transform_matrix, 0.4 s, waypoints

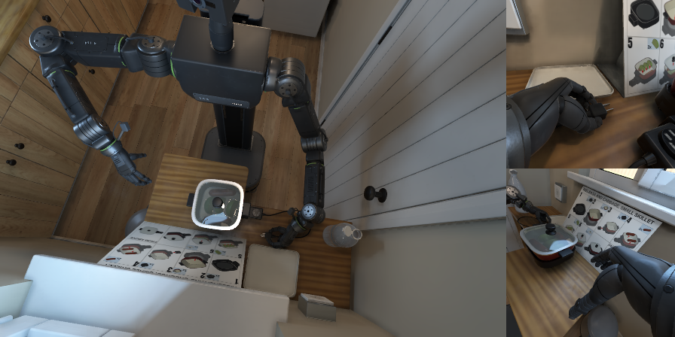R 382 -227 195, -17 38 -91, 91 41 0, 81, tips 13 -10 103, 18 89 104, 3 89 105, -10 90 102, -24 88 86. L 537 257 21, 0 -71 -71, -100 -1 0, 21, tips 13 -23 104, 19 -57 105, 5 -56 105, -8 -35 48, -18 -34 43. Base. Camera 581 132 1007, -30 1 -95, -15 99 6
right matrix: -0.367 0.914 -0.172 0.382 0.830 0.405 0.382 -0.227 0.419 -0.002 -0.908 0.195; gripper: 0.081; thumb: 0.013 -0.010 0.103; index: 0.018 0.089 0.104; middle: 0.003 0.089 0.105; ring: -0.010 0.090 0.102; little: -0.024 0.088 0.086
left matrix: 0.007 -1.000 0.001 0.537 -0.708 -0.005 -0.706 0.257 0.706 0.004 -0.708 0.021; gripper: 0.021; thumb: 0.013 -0.023 0.104; index: 0.019 -0.057 0.105; middle: 0.005 -0.056 0.105; ring: -0.008 -0.035 0.048; little: -0.018 -0.034 0.043
base: 0.000 0.000 0.000

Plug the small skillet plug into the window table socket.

right matrix: -0.367 0.914 -0.172 0.382 0.831 0.405 0.382 -0.227 0.419 -0.002 -0.908 0.195; thumb: 0.013 -0.011 0.103; little: -0.023 0.087 0.086
left matrix: 0.120 -0.985 0.121 0.548 -0.701 -0.170 -0.692 0.275 0.703 -0.002 -0.711 0.063; gripper: 0.007; thumb: 0.013 -0.031 0.102; index: 0.019 -0.053 0.104; middle: 0.005 -0.051 0.104; ring: -0.009 -0.036 0.047; little: -0.018 -0.035 0.043
